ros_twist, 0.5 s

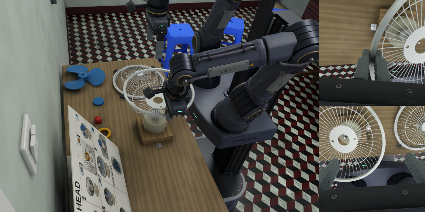R 377 1 1163, 0 0 -100, 0 -100 0, 110. L 374 219 1030, 1 -18 -98, -3 -98 18, 8. Base. Camera 623 794 1678, -25 -67 -70, -96 27 9

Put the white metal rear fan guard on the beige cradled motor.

right_twist: {linear: {x: 0.000, y: 0.000, z: 0.000}, angular: {x: 0.00, y: 0.00, z: 0.00}}
right_gripper: {position: 0.110}
left_twist: {linear: {x: 0.004, y: 0.000, z: -0.051}, angular: {x: 0.00, y: 0.02, z: 0.00}}
left_gripper: {position: 0.000}
cmd_vel: {linear: {x: 0.000, y: 0.000}, angular: {z: 0.000}}
